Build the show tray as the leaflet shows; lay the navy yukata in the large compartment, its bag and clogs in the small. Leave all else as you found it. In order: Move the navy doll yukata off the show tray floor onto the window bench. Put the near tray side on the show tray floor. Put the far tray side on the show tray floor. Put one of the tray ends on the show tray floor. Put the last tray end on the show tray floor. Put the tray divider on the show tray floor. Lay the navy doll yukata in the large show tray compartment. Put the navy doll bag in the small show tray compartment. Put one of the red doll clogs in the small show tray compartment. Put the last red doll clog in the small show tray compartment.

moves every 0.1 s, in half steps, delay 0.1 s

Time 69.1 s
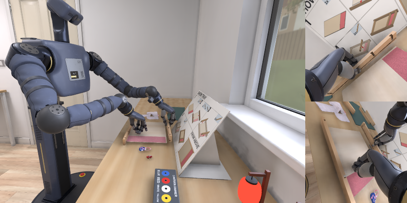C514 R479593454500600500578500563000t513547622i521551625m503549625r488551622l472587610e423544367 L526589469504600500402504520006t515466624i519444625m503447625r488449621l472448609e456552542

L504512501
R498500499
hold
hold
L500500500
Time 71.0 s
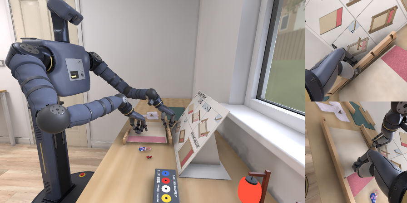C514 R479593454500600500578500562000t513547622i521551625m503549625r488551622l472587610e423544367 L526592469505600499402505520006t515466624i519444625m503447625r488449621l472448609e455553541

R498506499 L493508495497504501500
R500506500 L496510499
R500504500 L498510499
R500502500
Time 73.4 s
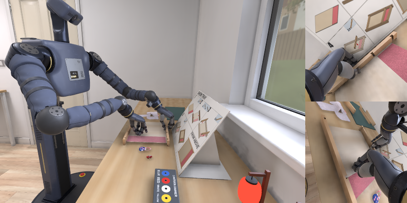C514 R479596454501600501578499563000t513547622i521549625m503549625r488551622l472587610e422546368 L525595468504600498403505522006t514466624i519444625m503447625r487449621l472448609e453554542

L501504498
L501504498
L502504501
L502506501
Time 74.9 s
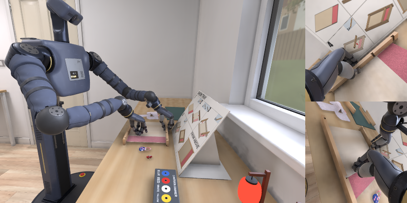C514 R479596454501600501578499563000t513547622i521549625m503549625r488551622l472587610e422546368 L524595468505600498402505521006t514466624i519444625m503446625r488449622l472448609e453555542

L497502501
hold
L498504499
L498504499500498500500
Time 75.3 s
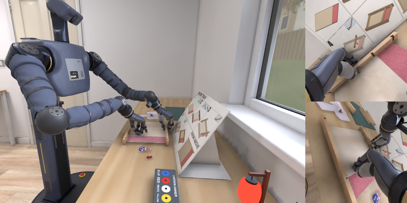C514 R479596454501600501578499563000t513547622i521549625m503549625r488551622l472587610e422546368 L524595468504600498402504520006t514466624i519444625m503446625r488449622l472448609e453555542

L498504499
L498504499
L496502499
L496504499500498500500
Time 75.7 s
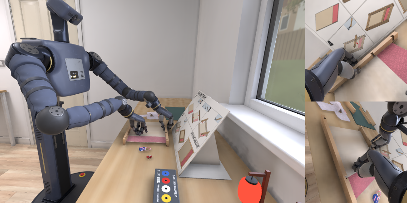C514 R479596454501600501578499563000t513547622i521549625m503549625r488551622l472587610e422546368 L523595468504600498402505519006t514466624i519444625m503446625r488449622l472448609e453555542

hold
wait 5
L499502497
hold
hold
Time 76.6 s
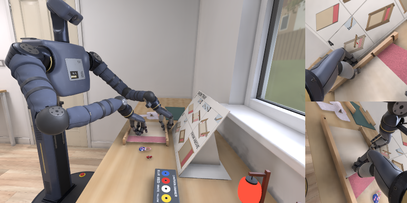C514 R479596454501600501578499563000t513547622i521549625m503549624r488551622l472587610e422546368 L523595468505600498402505519006t514466624i519444625m503446625r488449622l472448609e452556541

hold
Lt498509500i500501500m500501500r500501500
Lt498519500i500501500r500501500
Lt498520500i500501500r500500499
L501504498t499517499m500500499r500499500
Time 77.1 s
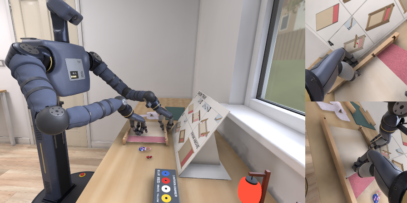C514 R479596454501600501578499563000t513547622i521549625m503549625r488551622l472587610e422546368 L523595468505600498402505519017t512477624i519444625m503446625r487449622l472448609e452555541

Lt500503500i500501500r500499500
Lt500495501m500501500
L500502500t502489501m500500501
Lt504483500i500501499
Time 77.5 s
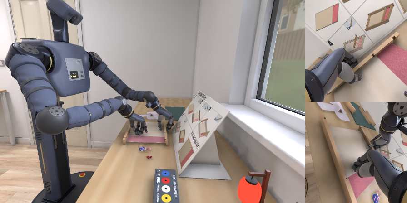C514 R479596454501600501578499563000t513547622i521549625m503549625r488551622l472587610e422546368 L523595468504600498402505519025t511485624i519444626m503446625r487448622l472448609e452556541

Lt505483498m500501499
Lm500501499
Lt501499499i500501500
Lt498509500i500501500
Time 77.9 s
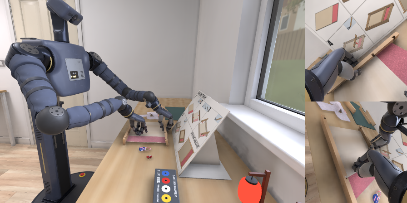C514 R479596454501600501578499563000t513547622i521549625m503549625r488551622l472587610e422546368 L523595468504600498402505519010t516469624i519443625m503445625r487448622l472448609e452556541

Lt497517500
Lt496517500
Lt498506501
L504502501t499497501
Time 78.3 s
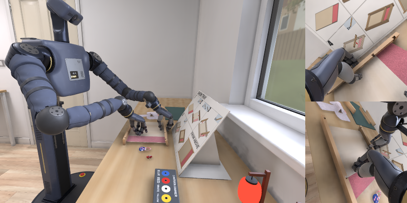C514 R479596454501600501578499563000t513547622i521549625m503549625r488551622l472587610e422546368 L523595468505600498402505519026t512485624i519443625m503446625r487448622l472448609e452556541

L506502500t500493501
L506502500t501489500
L506502500t502487499
L506502500t502488498
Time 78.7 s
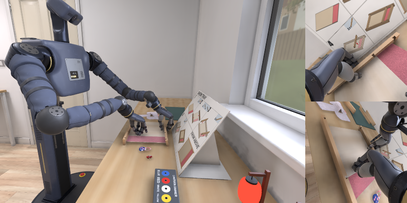C514 R479596454501600501578499563000t513547622i521549625m503549625r488551622l472587610e422546368 L524595468504600498402505519019t512479625i519444625m503446625r487448622l472448609e453555541

R497518497 L506502500t502494498
Lt499504500
L506500500t498513501
Lt497514501
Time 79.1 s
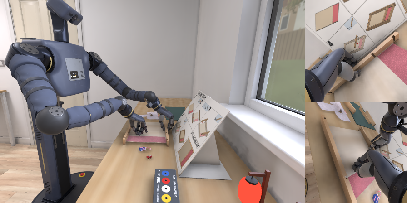C514 R479596454501600501578499563000t513547622i521549625m503549625r488551622l472587610e422546368 L524595468505600498402505519013t514473624i519444625m503446625r487448622l472448609e453555541

L504502499t499506500
hold
Lt501497500
hold
Lt500499500
Lt501500500
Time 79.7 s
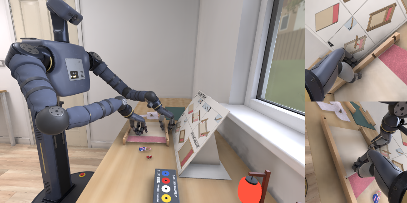C514 R479596454501600501578499563000t513547622i521549625m503549625r488551622l472587610e422546368 L525595468505600498402505519021t513481624i519444625m503446625r487448622l472448609e453555541

hold
L504502499t500500501
L504504499t499500500
Lt500499500
Lt500501500
Lt501502501
Lt499508500r500493500l500494500
Lt495522499r501493500l499491501
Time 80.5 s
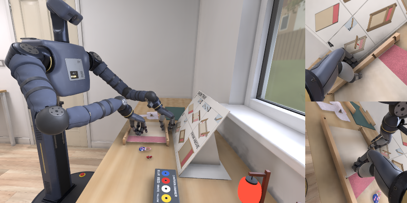C514 R479596454501600501578499563000t513547622i521549625m503549625r488551622l472587610e422546368 L525595468504600498402505519022t513482625i519444625m503446625r487448622l472448609e453555540

Lt494524498r501493499l498488502
Lt494524497r501493499l499487502
Lt496520495r500492500l500487501
Lt498519493r499490501l501489499
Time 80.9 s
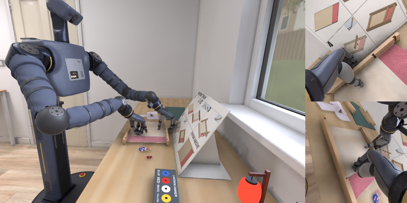C514 R479596454501600501578499563000t513547622i521549625m503549625r488551622l472587610e422546368 L525595468504600498402505519046t507506623i519444625m503446625r488440621l471435611e453555540

Lt498519490r499490501l502491499
Lt499511494r499492500l501491498
Lr500490500l500493499
Lt501500500r500490500
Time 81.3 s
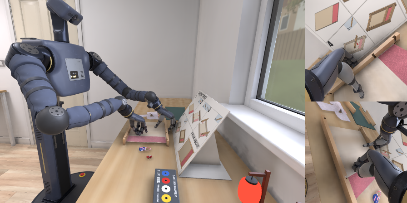C514 R479596454501600501578499563000t513547622i521549625m503549625r488551622l472587610e422546368 L525595468505600498402505519069t504529614i519444625m503446625r487427621l473420610e453555540

Lr500490500
Lr500495500
Lr500502500
Lt517502501r500507500l500506500
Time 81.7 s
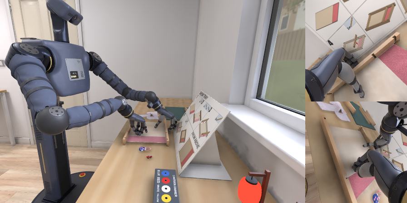C514 R479596454501600501578499563000t513547622i521549625m503549625r488551622l472587610e422546368 L525595468505600498402505519068t505528614i519444625m503446625r487418621l472417609e453555540

Lt523503500r499509501l499514501
Lt522503499l499514501
Lt518503497l501513499
Lt517502496r500501500
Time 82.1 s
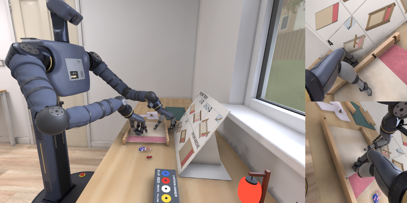C514 R479596454501600501578499563000t513547622i521549625m503549625r488551622l472587610e422546368 L525595468505600498402505519069t529530615i519444625m503446625r487427622l471431610e453555540

Lt517501496
Lt515501495
Lt514500495
Lt513500495
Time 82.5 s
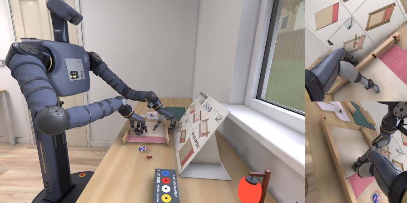C514 R479596454501600501578499563000t513547622i521549625m503549625r488551622l472587610e422546368 L525595468505600498402505519070t550530610i519444625m503446625r487428622l473437609e453555540

hold
Lt504500498
hold
hold
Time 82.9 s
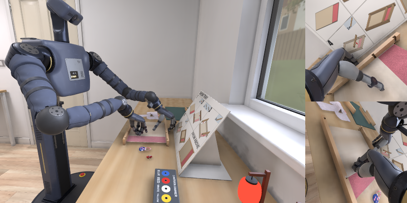C514 R479596454501600501578499563000t513547622i521549625m503549625r488551622l472587610e422546368 L525595468505600498402505519069t561529607i519444625m503446625r487428622l473437609e453555540

L500504500
L500508500
L500510500
L500512500
L498512499
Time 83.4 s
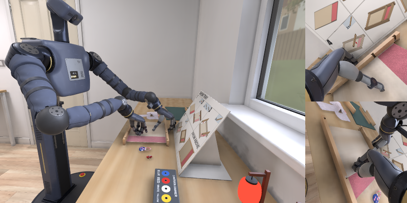C514 R479596454501600501578499563000t513547622i521549625m503549625r488551622l472587610e422546368 L525596468505600498402505519070t561530606i519444625m503446625r487428622l473437609e453555540

L498510499
hold
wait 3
L499502502
hold
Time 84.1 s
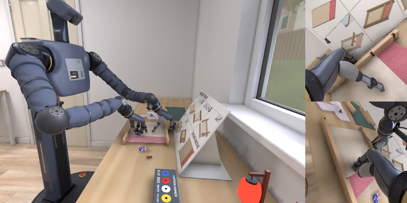C514 R479596454501600501578499563000t513547622i521549625m503549625r488551622l472587610e422546368 L524598468505600498402505519069t561530606i519444625m503446625r487428622l473437609e452556540

L500502500
L500502500
L498502499
L497502501
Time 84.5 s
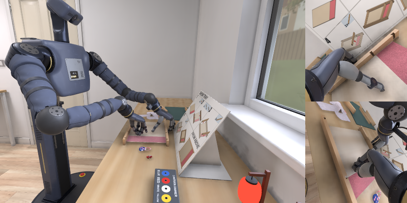C514 R479596454501600501578499563000t513547622i521549625m503549625r488551622l472587610e422546368 L524598468505600498402505519070t561530606i519444625m503446625r487428622l473437609e452556541

hold
L500502500
L498502499
hold
L497504501
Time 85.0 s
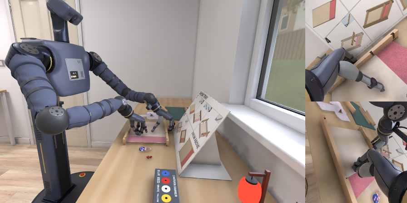C514 R479596454501600501578499563000t512547622i521549625m503549624r488551622l472587610e422546368 L523598468505600498402505519070t561530606i519443625m503446625r487428622l473437609e452556541

hold
L502502501i500502499
hold
hold
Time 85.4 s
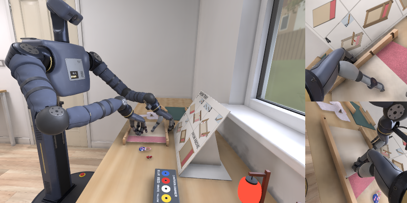C514 R479596454501600501578499563000t513547622i521549625m503549625r488551622l472587610e422546368 L523598468505600498402505519071t561530606i519443626m503445625r487428622l473437609e452556541

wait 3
L506498500
L511492500
L511480500i500501500
L509468499
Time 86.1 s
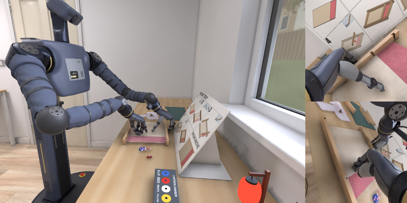C514 R479596454501600501578499563000t512547622i521549625m503549625r488551622l472587610e422546368 L524598468504600498402505519070t561530606i519444625m503446625r487428622l473437609e452556541

L504458499
L502454501
L498456510
L496462524
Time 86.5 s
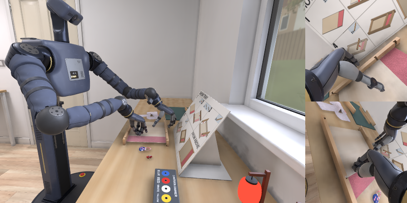C514 R479596454501600501578499563000t512547622i521549625m503549625r488551622l472587610e422546368 L525590468505600498402505519069t561530606i519444625m503446625r487428622l473437609e454554541

L494470530
L495476526
L498482518
L500488513
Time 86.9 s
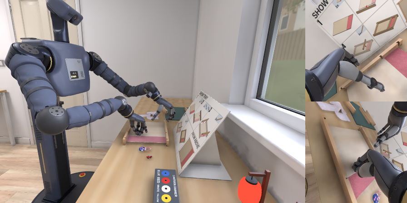C514 R479596454501600501578499563000t512547622i521549625m503549625r488551622l472587610e422546368 L524581474505600498402505519069t561530606i519444625m503446625r487428622l473437609e454552546

L502496507
L501500503
hold
hold
L503502510t484495510i501488501m501486501r501500499l500489500
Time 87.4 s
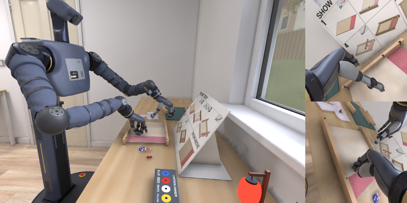C514 R479596454501600501578499563000t512547622i521549625m503549625r488551622l472587610e422546368 L523579475505600498402505519069t561530606i519444625m503446625r487428622l473437609e454551548

L501500522501498498500t454471518i502485500m501482500
L500498536499496496500i502487500m501485500
L500496547499496496500t473480506e484490543
L500496559499494496500t493484501
